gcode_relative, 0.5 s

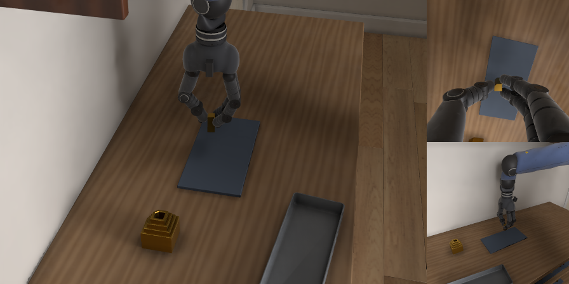R 715 -288 86, -1 -1 -100, -100 -1 1, 9, tips 0 -17 177, 15 13 178, -15 15 178. Camera 635 784 833, 6 -79 -61, -100 -8 1

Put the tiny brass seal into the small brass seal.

G91 G1 X14.2 Y58.9 Z20.0 A0.2 B-0.1 C-3.1 S0.0
M100 (thumb) 0.0 1.1 -1.0
M100 (index) 0.0 -1.0 0.0
